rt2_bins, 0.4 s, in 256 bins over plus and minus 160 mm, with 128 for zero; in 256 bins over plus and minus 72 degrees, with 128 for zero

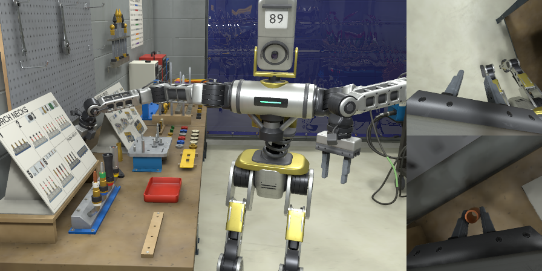R 104 -805 68, -1 -42 -91, -100 4 0, 26. L 375 223 183, 0 0 -100, -46 -89 0, 47. Base. Camera 1493 156 618, -92 -27 -29, -28 96 1

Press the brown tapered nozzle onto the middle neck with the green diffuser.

0 134 142 148 128 128 128 255 128 128 128 128 128 128 145 128 128 128
